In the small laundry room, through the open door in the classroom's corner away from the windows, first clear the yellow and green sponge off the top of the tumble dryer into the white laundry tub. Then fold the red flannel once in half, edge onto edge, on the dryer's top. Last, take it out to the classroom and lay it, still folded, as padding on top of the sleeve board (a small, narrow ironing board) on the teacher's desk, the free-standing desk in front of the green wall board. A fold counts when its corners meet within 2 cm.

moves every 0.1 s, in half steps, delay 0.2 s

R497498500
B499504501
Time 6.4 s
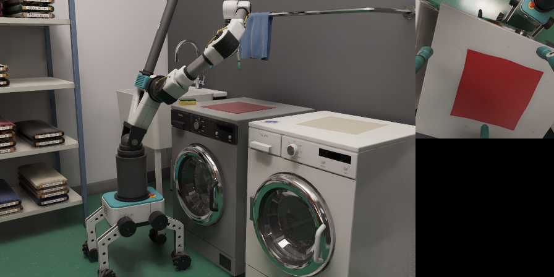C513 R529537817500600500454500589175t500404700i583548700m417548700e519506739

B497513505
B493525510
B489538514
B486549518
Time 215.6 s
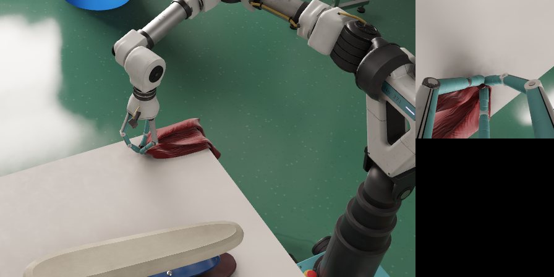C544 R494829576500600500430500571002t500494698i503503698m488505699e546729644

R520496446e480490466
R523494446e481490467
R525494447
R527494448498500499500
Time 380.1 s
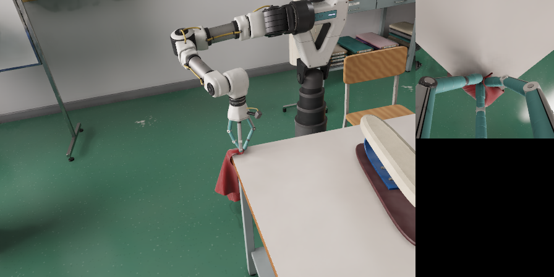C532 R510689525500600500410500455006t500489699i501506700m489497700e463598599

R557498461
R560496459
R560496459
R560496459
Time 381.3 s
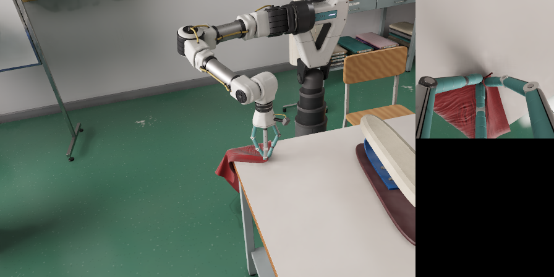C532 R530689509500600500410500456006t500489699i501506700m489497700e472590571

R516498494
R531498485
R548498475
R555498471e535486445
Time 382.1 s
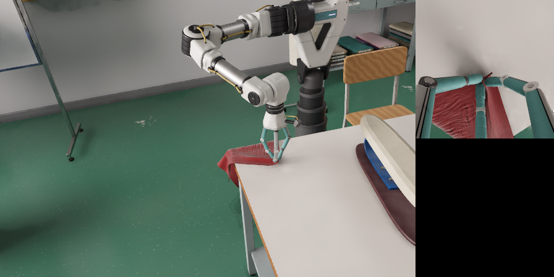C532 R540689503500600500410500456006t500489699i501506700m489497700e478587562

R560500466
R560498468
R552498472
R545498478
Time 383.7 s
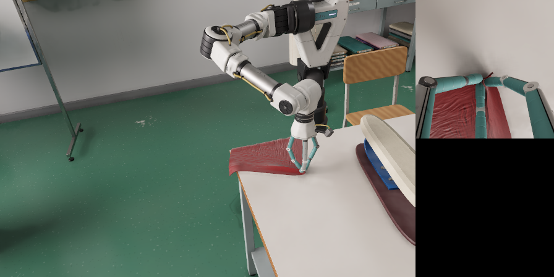C532 R560690485500600501410500456006t500489699i501506700m489497700e497586541

R539500444
R542500449
R543500453
R544500457
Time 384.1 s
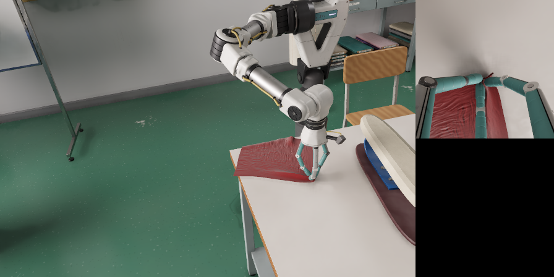C532 R565690474500600501410500456006t500489699i501506699m489497700e505587534

R547500460
R550500465
R551502470
R548502475
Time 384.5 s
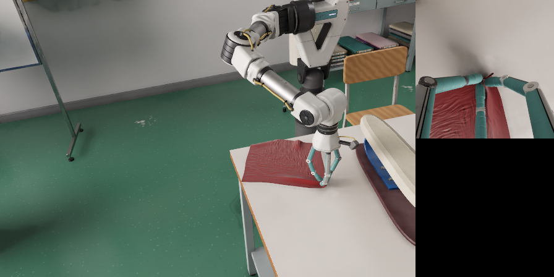C532 R573690466500600501410500456006t500489699i501505699m489497700e514589529

R543500478
R528500486
hold
hold
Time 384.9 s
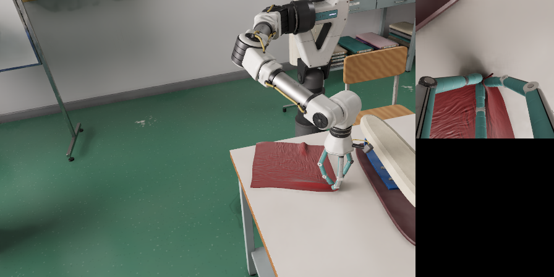C532 R580691462500600501410500456006t500489699i501505699m489497700e523591525

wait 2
Rt500499499i501496498m508504497
Rt500485500i518505500m492514499
Rt500477501i529512501m481520500
Rt500480501i527513500m478518501
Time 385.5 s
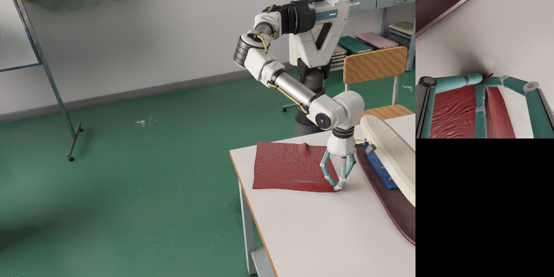C532 R581691461500600500410500456007t500488699i501506699m489498700e524591525

R501496502i514508500m487508500
Ri504502500m496502500
hold
hold
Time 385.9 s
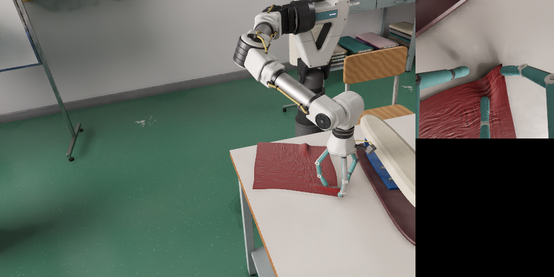C532 R581691461500600500410500456060t500464700i532518699m469518699e524591525

hold
R499482504t500494500i505503500m495503500e500488500
R497464505t500489500i510506500m490506500
R492436506t500485500i513508500m487508500
R489416510t500484500i514508500m486508500
R484400515t500487500i512507500m488507500
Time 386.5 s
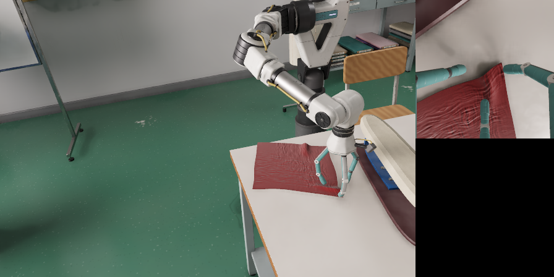C532 R581689461500600500410500456073t500457700i537521700m463521699e524589525

R478390521m493504500
R475384527
R472382530
R471384532
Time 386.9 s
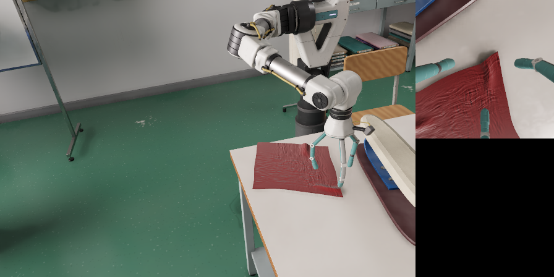C532 R578674463500600500410500456108t500439700i552530700m448530700e519581528

R471386532
R472394530e472454528
R475404527
R480424524
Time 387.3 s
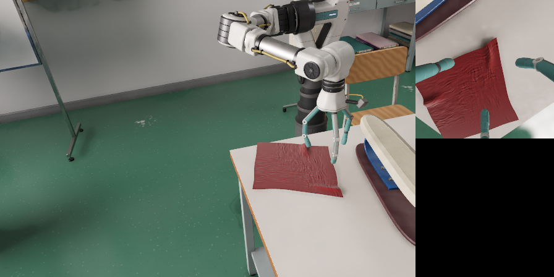C532 R573654468500600500410500456109t500439700i553531700m447531700e512573533

R487442517
R493466511
hold
hold
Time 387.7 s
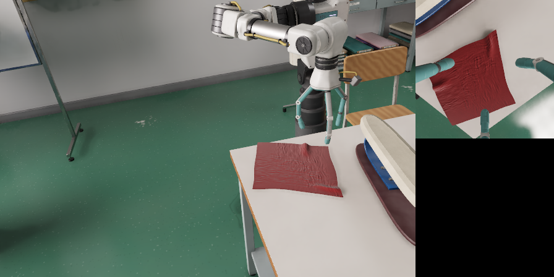C532 R569640472500600500410500456109t500439700i553531700m447531700e508567537

hold
R493510513500506498500t500497500i502501500m497501500
R480526524501514496500t500491500i507504500m492504500
R461550540502522492500t500486500i512507500m488507500
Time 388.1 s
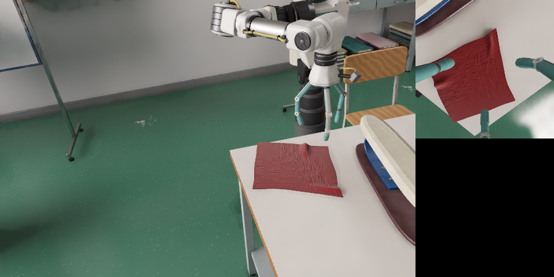C532 R569639472500600500410500456109t500439700i553531700m447531700e508566537

R446566550502530490500t500484500i514508500m486508500
R437580560501536488500t500484500i514508500m486508500
R431588567501538486500t500484500i514508500m486508500e406552571
R429590571501540486500t500487500i512507500m488507500
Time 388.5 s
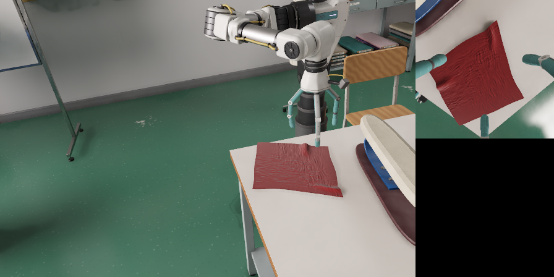C532 R564646477504600501406504466140t500423700i566538700m434538700e500570542

R428592573502540484500
R428594573504542484500i503501500
R429592571503540486500
R434586564503538488500
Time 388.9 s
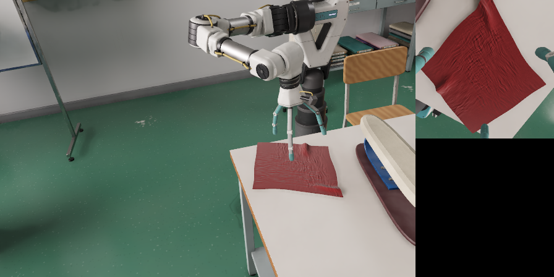C532 R552661488512599499401512488175t500405700i582548700m417548700e484579555

R444578558501532488500
R461564542500524492500
R474552529501514494500
R488542515500508498500
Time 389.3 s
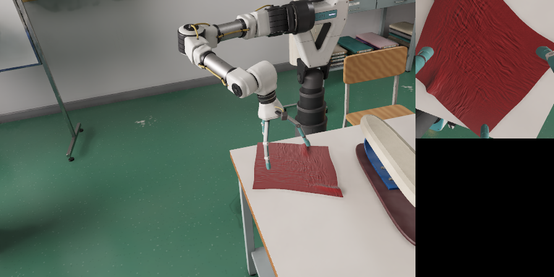C532 R541677499520598497403520511175t500404700i583548700m417548700e473588570

R494538509
R499536506
R501532504
R501522502
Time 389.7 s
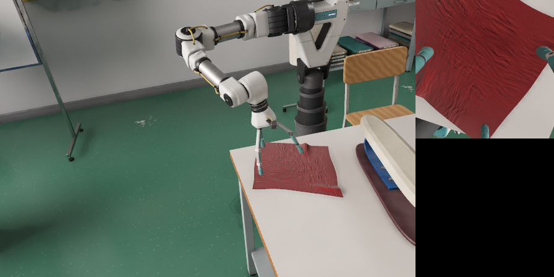C532 R538686503522597496404522518175t500404700i583548700m417548700e470592575

hold
hold
hold
R496504491500496498500
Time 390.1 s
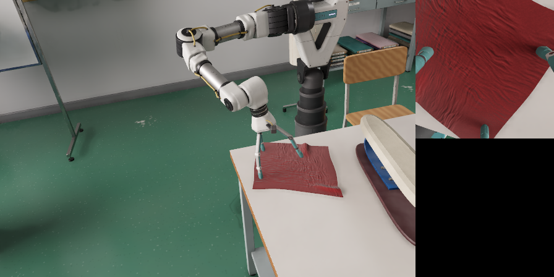C532 R537690503522598496404522518175t500404700i583548700m417548700e471592574

R489504479500490498500e508496484
R482502465500484498500i500501499m501501500
R478502455500480498500i500501499m503501500
R477504451500478498500
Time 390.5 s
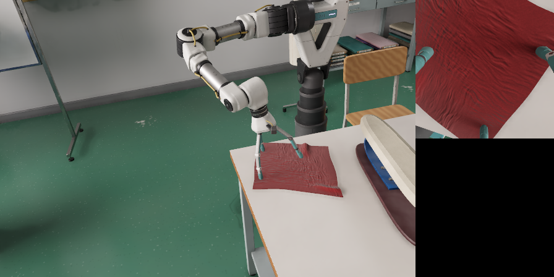C532 R537690502521598496404522516175t500404700i583547700m415547699e471592573

R477502451500476498500
R477502451500476498500m503502501
R475502450500476498500i502502500m504502501
R475502450500478498500
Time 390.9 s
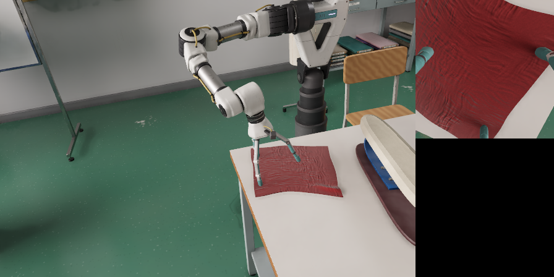C532 R533690494522598499403522505175t500404700i581547699m415547699e474591568

R477502451500478498500i503502500
R480502458500480498500m504501501
R484504465500482500500i502502499
R491504479
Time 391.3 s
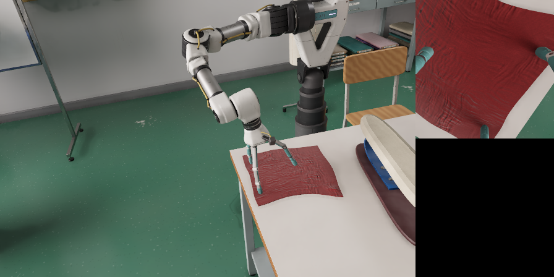C532 R529690485522597502403522492175t500404700i582547700m416548699e478591562

hold
R499502498
Rm504501502
R500502500500498498500
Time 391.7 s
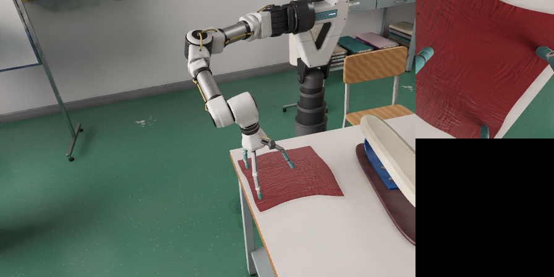C532 R527690481522598503404522485175t500404700i583548700m416548699e480592558

hold
hold
Rm505501501
R500494502
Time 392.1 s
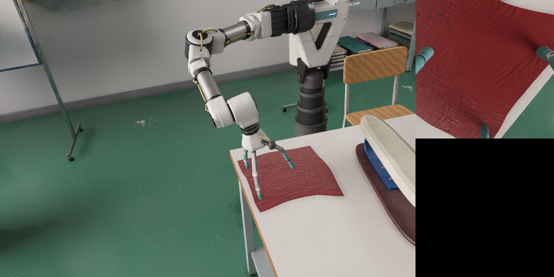C532 R527690481522598503404522485175t500404700i583548699m416548700e480592558

R500480502
R503456497500498500500e500484500
R513428489e506476493
R531410477499496504500i499499500m498499499e521464474
R549406461498492508500m497499499e538462456
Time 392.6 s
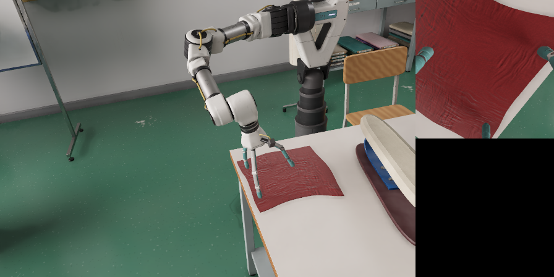C532 R527686480522598503404522484175t500404700i584549699m421549701e480591559

R562408450497490512500
R570412441499490514500m498500500
R573412440496490516500
R571412440496488516500
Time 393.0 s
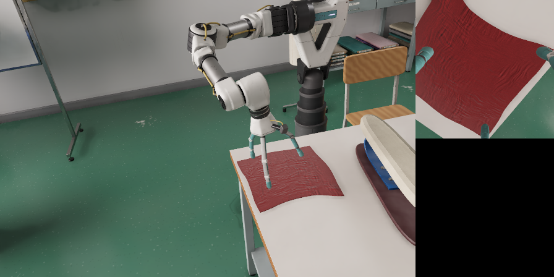C532 R534671473517598503404518480175t500404700i583548699m418548700e485584553

R571414440497488514500
R571414440497490514500
R569418441497490514500
R565422446495490513500
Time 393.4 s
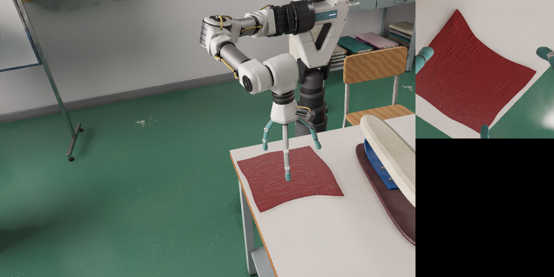C532 R545656462509600503404509474175t500404700i583548699m417548700e497577542

R554432456495492511500
R541448467496494507500
R526466480499496506500
R513482491
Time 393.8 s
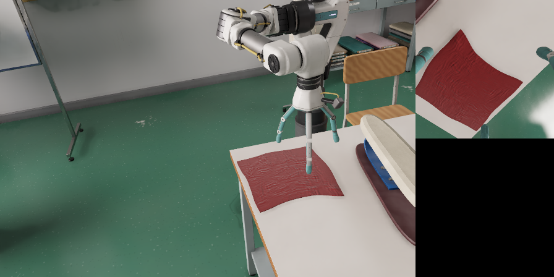C532 R555644452502600501405502468175t500404700i583548699m417548700e512571533

hold
hold
hold
hold
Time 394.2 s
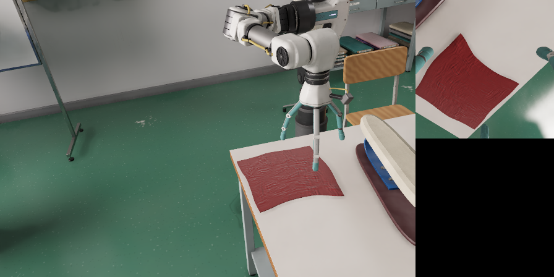C532 R557641450500600501406500467175t500404700i583548699m417548700e518569531

R492510500498496500500t500502500i497498501m502499500
R480526499498492500500t500508500i492495501m507496500
R460548494500486500500t500511500i489494500m510494500e485528502
R444566492500480500500t500511500i491495500m509495500e482534499
R431580489500476500500t500511499i491495499m509495499
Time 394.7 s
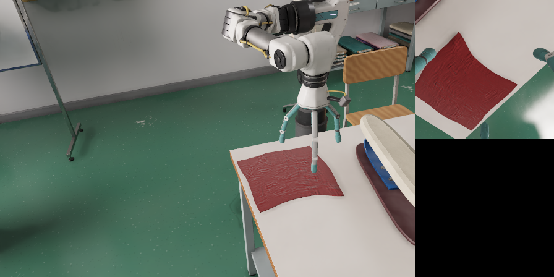C532 R555644450500600500407500464165t500411700i576544700m423545700e517570531

R425588487500472500500t500511500i491494500m509495500
R420592488500472500500t500511500i490494500m509494500
R421592486500472500500t500512500i490494500m510494500
R425588487498472500500t500511500i490494500m510494500
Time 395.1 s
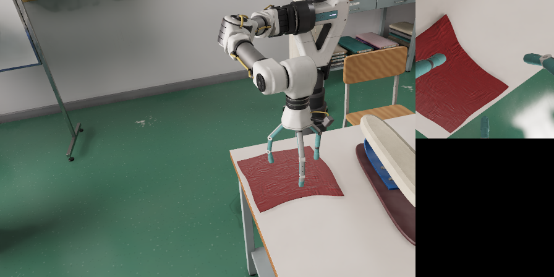C532 R543658447500600501413500451135t500427700i564537700m435537700e513576531

R430580491498474501500t500512500i490494500m510495500
R446562493498480501500t500512500i490494500m510494500
R462544497500486502500t500512500i490494500m510494500
R480524499t500512500i490494500m510494500
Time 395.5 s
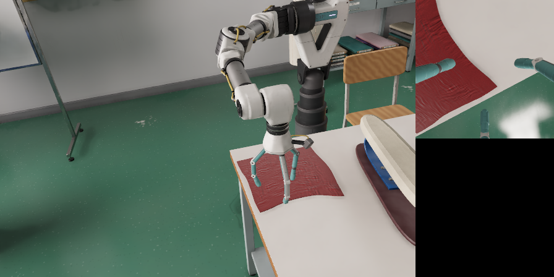C532 R530673445500600501422501438103t500443700i550529700m448530700e510585532

Rt500512500i490494500m510494500
Rt500512500i489494500m510494500
Rt500505500i495498500m510494500
Rt500504500i495498500m505498500
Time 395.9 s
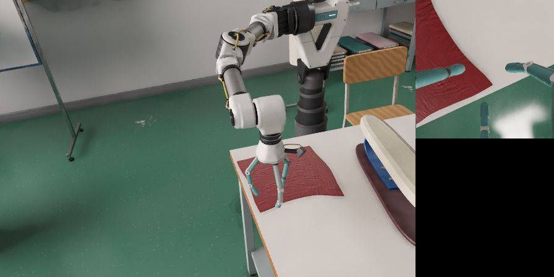C532 R526678444500600501424500434072t500459700i537521700m462522700e510589531

R501496502t500501500i499499500m501500500
Rt500508498i491495498m507496498
Rt500502499i498498499m503498499
Rt500499500i500500501m500499500
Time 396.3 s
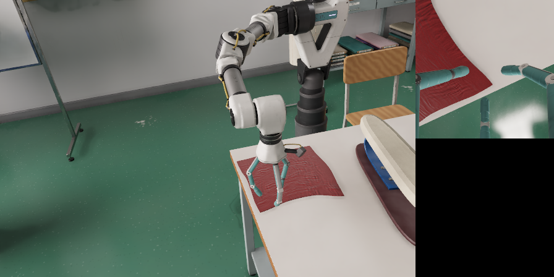C532 R526678444500600501424500435059t500465700i531518700m468518700e510589531

Rm498501501
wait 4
R503496505
hold
hold
hold
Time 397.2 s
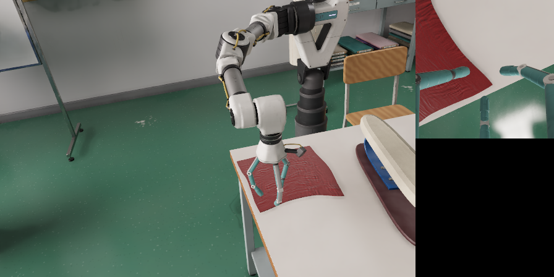C532 R526678444500600501424500435055t500466699i530517700m471517699e510589531

R501502504498494500500
R500510508498488500500
R499522510500480500500
R499532512500476500500
R501538511500476500500
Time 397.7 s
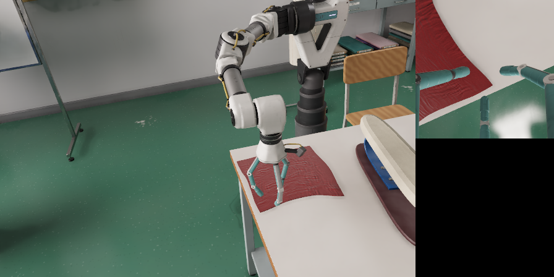C532 R526679445500600500426500432055t500466699i530517700m471517699e509589532

R501538511500480500500
R502536509
R502534507500492500500
R503534505
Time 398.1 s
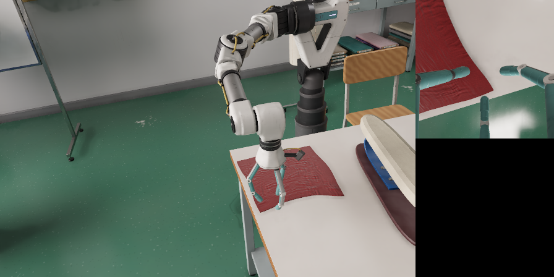C532 R526685446500600500436500423055t500466699i530517700m471517699e508592532

R501530504
R501520504
hold
hold
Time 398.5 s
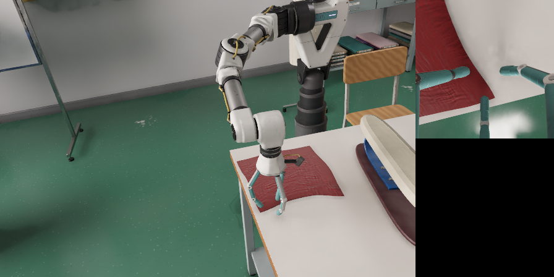C532 R526691446500600501439500421055t500466699i530517700m471517699e509595532

Rt500502501i497498500m502499501
R500502506t500504500i495497499m504498500
Ri495497499
R498504508t500505500i495497500m504497500
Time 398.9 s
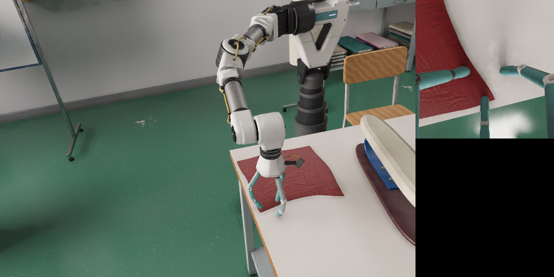C532 R526692447500600500439500421054t500466699i529517700m471517699e509596532

Ri496498500m503497500
R498502508t500504500i496498500m503497500
R498502508t500504500i496498500m503497500
R498502508t500504500i496498500
